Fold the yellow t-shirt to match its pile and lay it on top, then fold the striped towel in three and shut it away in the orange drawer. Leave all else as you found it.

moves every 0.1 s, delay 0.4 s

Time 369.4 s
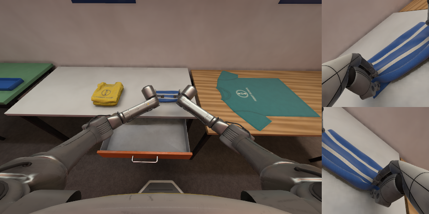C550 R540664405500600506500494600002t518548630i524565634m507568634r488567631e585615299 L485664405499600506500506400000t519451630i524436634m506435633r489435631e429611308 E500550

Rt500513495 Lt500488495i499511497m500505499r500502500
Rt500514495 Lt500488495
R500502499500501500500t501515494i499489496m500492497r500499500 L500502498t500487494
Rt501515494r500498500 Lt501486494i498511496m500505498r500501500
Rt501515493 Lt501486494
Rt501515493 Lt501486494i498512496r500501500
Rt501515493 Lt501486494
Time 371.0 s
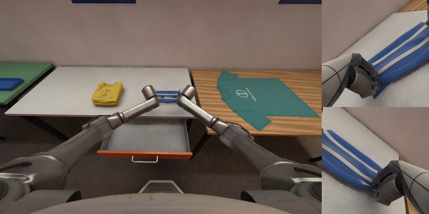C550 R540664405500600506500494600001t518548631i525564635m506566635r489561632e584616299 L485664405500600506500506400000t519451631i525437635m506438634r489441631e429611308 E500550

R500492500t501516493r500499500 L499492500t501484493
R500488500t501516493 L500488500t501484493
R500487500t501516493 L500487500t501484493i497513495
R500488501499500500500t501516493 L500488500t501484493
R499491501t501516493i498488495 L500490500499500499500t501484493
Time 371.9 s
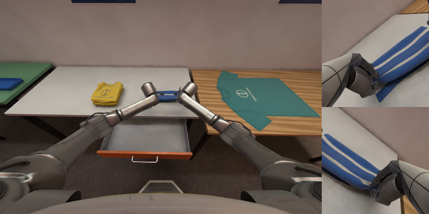C550 R541658405500600505501495600001t518548631i525564635m506565635r489560632e585614300 L485659405500600505500505400000t519451631i525437635m506438635r489442631e427609309 E500550

Rt501516493 Lt501484493
Rt501516493 Lt501484493m500506498r500501500
Rt501516493 Lt501484492m500507497
Rt501516493 L499501499t501483492
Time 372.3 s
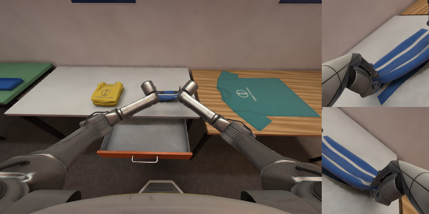C550 R541657406500600505501495600001t518548631i525563635m506565635r489560631e585613301 L485657405500600505500505400000t519451632i525437635m506438635r489442631e427608309 E500550

Rt501516493 L499503500t501483492i497514495
Rt501516493 L500505501501500500500t501483492
Rt501516493 L500505502t501483492
Rt501516493 L500506502502500500500t501483492i498515494
Rt501516493 L499505502t501483492
Rt501516493 L499504501t501483492
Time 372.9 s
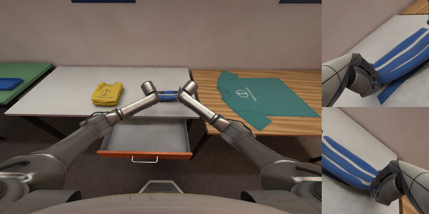C550 R540657406500600505501495600001t518548631i525563635m506565635r489560631e585613301 L485658405500600504500504400000t519451632i525437635m507439635r489443631e427608309 E500550

Rt501516493 L499503500t501483492
Rt501516493 Lt501483492
Rt501516493 L500500499t501483492
Rt501516493 Lt501483492
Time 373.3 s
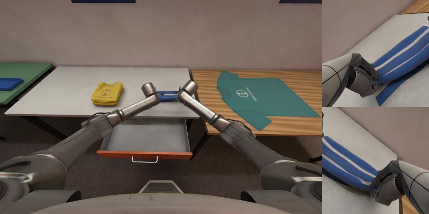C550 R540657406500600505501495600001t518548631i525563635m506565635r489560631e585613301 L485661407500600506500506400000t519451632i526437635m507439635r489443631e428609309 E500550

Rt501516493 Lt501483492
Rt501516493 Lt501484493i497514495
Rt501516493 L499499497t500491496i497510496m499504498r500499500
Rt501516493 L499499495t499504501i498503499m499500500r500495500
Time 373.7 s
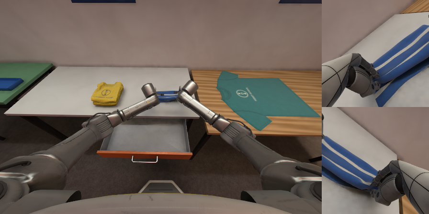C550 R540657406500600505501495600001t518548631i525563635m506565635r489560631e585613301 L485662407500600506500506400000t519451632i526437635m507439635r489443631e429609309 E500550

Rt501516493 L499499494t498513502i499497500m500496500r500491500
Rt501516493 L499499495i499499500m500498500r500495500
Rt501516493 L500499495t498513502i500495501m500495501r500494500
Rt501516493 L500499495t499505501i500498500m500498501r500498500
Rt501516493 L500499495t499504500i500495500m500495500r500495500
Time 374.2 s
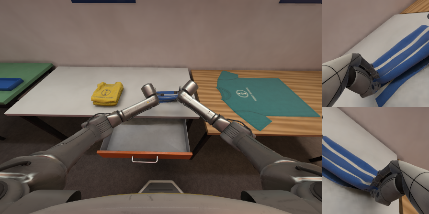C550 R540657406500600505501495600001t518548631i525563635m506565635r489560631e585613301 L485662406500600507500507400000t518453632i525438635m506438635r489440631e428609308 E500550

Rt501516493 L499499495t500501500i500498500m500498500r500498500
Rt501516493 L500499494t499503500i500495500m500495500r500496500
Rt501516493 L500499495t499506500i500493500m500493500r500494500
Rt501516493 Lt499507500i500492500m500492500r500492500
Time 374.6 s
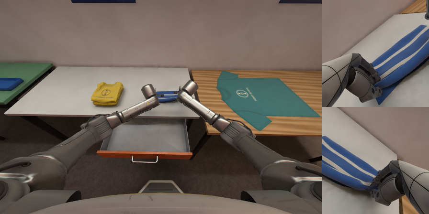C550 R540657406500600505501495600001t518548631i525563635m506565635r489560631e585613301 L485662405500600507500507400016t516466634i525434636m506434635r489433631e427610308 E500550

Rt501516493 Li500495500m500494500
Rt501516493 Lm500498500
Rt501516493
Rt501516493
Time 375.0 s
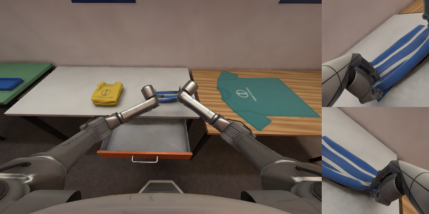C550 R540657406500600505501495600001t518548631i525563635m506565635r489560631e585613301 L485662403500600507500507400027t515471634i525427635m506427635r489427631e427611307 E500550

Rt501516493 L500499498
Rt501516493 L500501499
Rt501516493 L500503499
Rt501516493 L500504500
Rt501516493 L500504500501501500500
Rt501516493 L500503500
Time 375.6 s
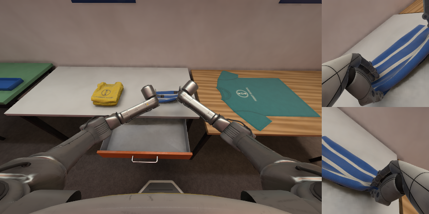C550 R540657406500600505501495600001t518548631i525563635m506565635r489560631e585613301 L485662403500600507500507400034t514474634i525424635m506424635r489423631e427611307 E500550

Rt501516493 L499503500
Rt501516493 L499504500
Rt501516493
Rt501516493
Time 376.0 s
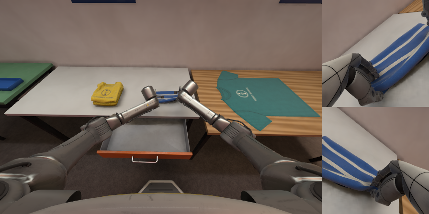C550 R540657406500600505501495600001t518548631i525563635m506565635r489560631e585613301 L486664403500600507499507400034t514475634i525424635m506424635r489423631e427611306 E500550

Rt501516493
Rt501516493 Lt500497500i500502500m500502500r500502500
Rt501516493 Lt501491498i500504499r500506500
Rt501516493 Lt502481496i499509498m500505499r500506500
Rt501516493 Lt502475493i499512497m500506498r500505500
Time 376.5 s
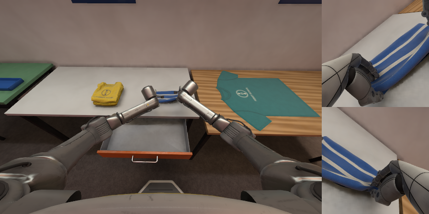C550 R540657406500600505501495600001t518548631i525563635m506565635r489560631e585613301 L486664404500600507499507400035t514475634i525424635m506424635r489423631e428611307 E500550

Rt501516493 Lt501483495i499509498r500503500
Rt501516493 Lt499495499i500503500m500503500r500503500
Rt501516493 Lt498503502i500501500m500501501r500503500
Rt501516493 Lt498508503r500503500
Rt501516493 Lt498507502i500498501
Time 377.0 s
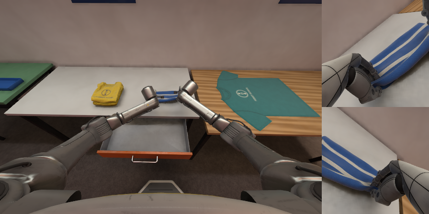C550 R540657406500600505501495600001t518548631i525563635m506565635r489560631e585613301 L486664404500600507499507400019t516464632i524431634m506427635r489428631e428611307 E500550

Rt501516493 Lt498506502i501497501m500499501r500499500
Rt501516493 Lt499506502i501497501r500497500
Rt501516493 Lt499507502i501496501r500496500
Rt501516493 Lt499505502i500499501m500500501r500499500
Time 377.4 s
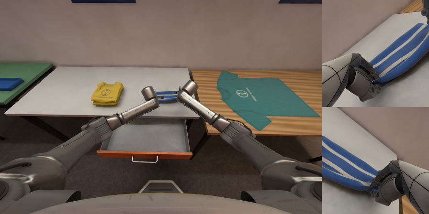C550 R540657406500600505501495600001t518548631i525563635m506565635r489560631e585613301 L486664404500600508499508400009t517458631i524435634m506431634r489433631e428612306 E500550

Rt501516493 Lt499503501i500499501m500499501r500502500
Rt501516493 Lt500492498i499505499m500501500r500504500
Rt501516493 Lt501483495i499510497m500504499r500504500
Rt501516493 Lt502479492i499512496m500506498
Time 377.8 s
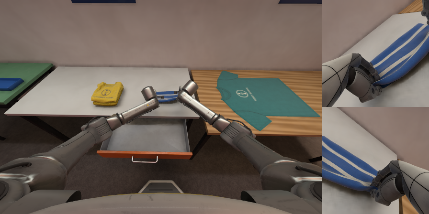C550 R540657406500600505501495600001t518548631i525563635m506565635r489560631e585613301 L486664404500600508499508400014t517462633i525432634m506430634r489431631e428612307 E500550

Rt501516493 Lt501484494i499509497m500506499r500502500
Rt501516493 L499501498t500487494i499508497r500502500
Rt501516493 Lt500487495i499509497
Rt501516493 Lt500487495m500505499r500502500
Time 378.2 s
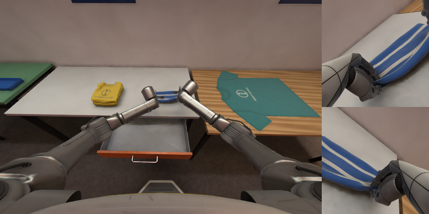C550 R540657406500600505501495600001t518548631i525563635m506565635r489560631e585613301 L486664404500600507499507400007t518457632i524436634m506432634r489434631e428612307 E500550

Rt501516493 Lt500487495i499510497
Rt501516493 Lt501486494m500506498r500502500
Rt501516493 Lt501486494i498511496
Rt501516493 Lt501486494
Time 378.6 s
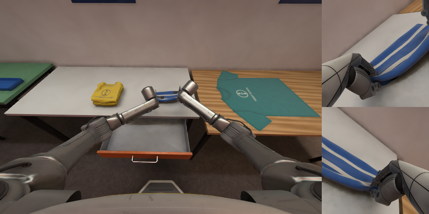C550 R540657406500600505501495600001t518548631i525563635m506565635r489560631e585613301 L486664404500600508499508400000t518452631i525437634m506434634r489436631e428612306 E500550

Rt501516493 Lt501486494r500501500
Rt501516493 Lt501486494i498512496
Rt501516493 Lt501486494
Rt501516493 Lt501486494
Rt501516493 Lt501485494m499506499
Rt501516493 Lt501485494
Rt501516493 Lt501485493r500501500
Rt501516493 Lt501484493i499513495m500506498
Rt501516493 Lt501484493
Rt501516493 Lt501484493
Rt501516493 L499501499t501484493
Rt501516493 L499497499t501484493r500501500
R500498498t501516493 L499491499499499499500t501484493m500506498
R500496497t501516493 L498484500498499499500t501484493e498491508
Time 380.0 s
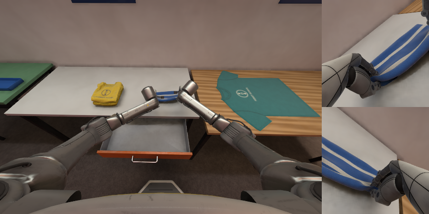C550 R540657406500600505501495600001t518548631i525563635m506565635r489560632e585613301 L486664404500600508499508400000t518452631i526437635m506436634r489440631e428612307 E500550

R499493497t501516493 L499477501498500500500t501484493e497487510
R499487497t501516493 L499472501498500500500t501484493m500506498
R499481498499499500500t501516493 L499470501497500500500t501484493
R499474499497499500500t501516493 L498468501497500500500t501484493
R499468500497500500500t501516493 L498468501497500500500t501484492i497514495
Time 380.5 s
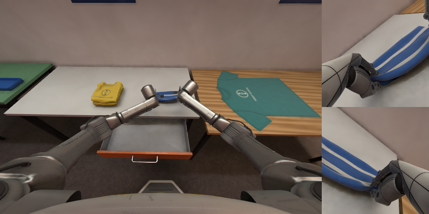C550 R541656405500600505501495600001t518548631i525563635m506565635r489560632e586613300 L485661404501600506500506400000t518452631i526437635m506437635r489441631e427610307 E500550

R498466500497500500500t501516493e501483515 L497469500497500500500t501484492
R496467498t501516493e501484513 L496471498t501484492
R494468494499500499500t501516493e500488510 L494470494499500500500t501483492
R492469489t501516493e499492507 L491469489t501483492
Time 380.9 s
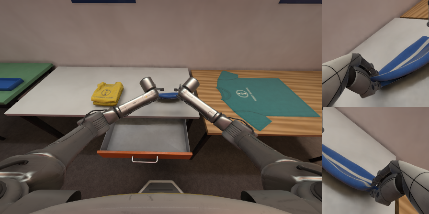C550 R540650405500600503500497600001t518548631i525563635m506565635r489560631e587611302 L485649405501600503500503400000t518452632i526437635m507437635r489441631e425605311 E500550

R488471484t501516493e499495505 L489471484t501483492r500501500
R486476482t501516493 L487476482t501483492
R485484481t501516493 L486485481t501483492
R485491481t501516493 L485491481t501483492
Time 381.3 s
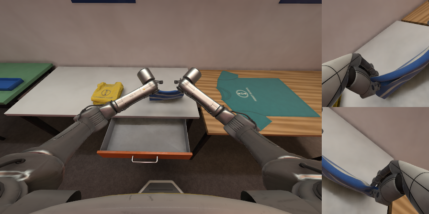C550 R539636404500600501500499600001t518547631i525563635m506565635r489560631e588606306 L483637404501600500500500400000t518452632i525437635m507437635r489441631e422601314 E500550

R484496479t501516493 L483496479t501483492e481502491
R483497478t501516493 L482498477t501483492e479502490
R480497476t501516493 L481498476t501483492
R480498475t501516493 L480499475t501483492
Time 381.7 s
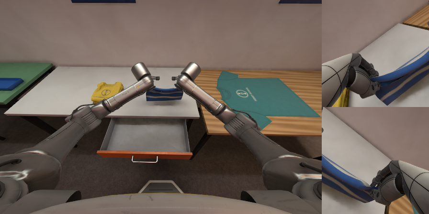C550 R534627397500600501500499600001t518547631i525563635m506565635r489560631e588605307 L478627397501600500500500400000t518452632i525437635m507437635r489442631e415600312 E500550

R480498474t501516493 L480498474t501483492
R480498473t501516493 L480498473t501483492
R481499473t501516493 L481499473t501483492
R483499474t501516493 L483500473t501483492
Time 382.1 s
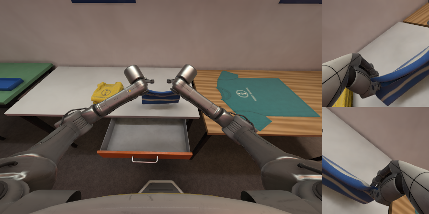C550 R527625388500600501500499600001t518547631i525563635m506565635r489560631e586608305 L471626388501600500500500400000t518452632i525437635m507437635r489442631e406602307 E500550

R484500474t501516493 L485500474t501483492
R486501474t501516493e494506496 L486502475t501483492
R488505475t501516493 L487505475t501483492
R489509475t501516493 L489509475t501483492
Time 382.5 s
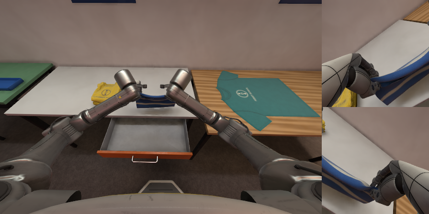C550 R518625378500600501500499600001t518548631i525563635m506565635r489560631e582612303 L463625378501600500500500400000t518452632i525437635m507437635r489442631e397605300 E500550

R489512475t501516493 L490512475t501483492
R490514475t501516493 L490514475t501483492
R492514478t501516493 L491514477t501483492e488504481
R494512481t501516493 L494512481t501483492
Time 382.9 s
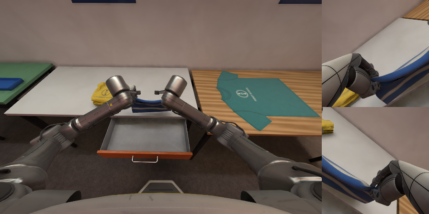C550 R513625369500600501500499600001t518548631i525563635m506565635r489560631e580616300 L458626369501600500500500400000t518452632i525437635m507437635r489442631e390607291 E500550

R496510485t501516493 L496510486t501483492
R497507490t501516493 L498507490t501483492
R499503495t501516493 Lt501483492
Rt501516493 L501500498t501483492
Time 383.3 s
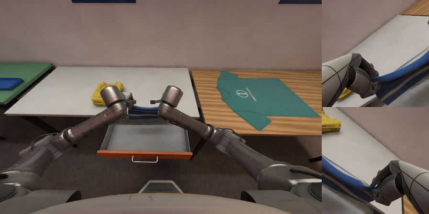C550 R508631359500600501500499600001t518548631i525563635m506565635r489560631e578621295 L453631359501600500500500400000t518452632i525437635m507437635r489442631e384610282 E500550

Rt501516493 L501499499t501483492
Rt501516493 Lt501483492
Rt501516493 Lt501483492
Rt501516493 Lt501483492
